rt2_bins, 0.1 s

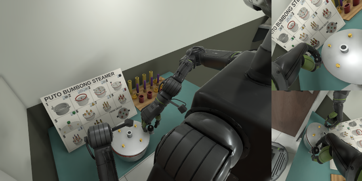R 285 61 923, 0 0 -100, 31 95 0, 24, tips 15 20 125, 15 74 126, 6 44 74, -10 40 66, -21 39 59. L 370 253 925, 0 -1 -100, -97 25 0, 19, tips 16 -30 124, 24 -63 125, 6 -65 125, -10 -40 65, -21 -39 59. Base. Camera 11 356 1470, 61 -49 -62, -66 -75 -6

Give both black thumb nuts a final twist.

0 128 128 128 128 128 128 192 128 129 128 128 127 128 128 128 128 128 128 128 128 128 128 128 128 128 128 128 128 255 128 128 128 128 128 128 128 128 128 128 128 128 128 128 128 128 128 128
